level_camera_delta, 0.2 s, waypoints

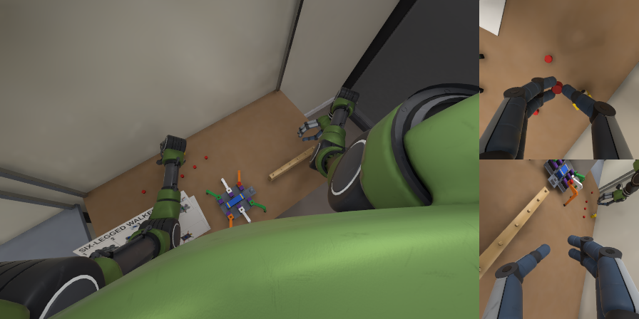R 308 822 458, -77 59 -24, -64 -73 25, 27, tips 0 -22 146, 12 21 147, -12 22 147. L -314 910 359, -1 100 -9, -80 5 60, 8, tips 0 12 145, 12 -12 146, -12 -13 146. Base. Camera 1006, 0 93 38, 100 0 0

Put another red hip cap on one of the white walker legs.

R500500500500500500501t500500499i500500500m500500500 L572482463500530498492t500493497i500506498m500506498 B500500500
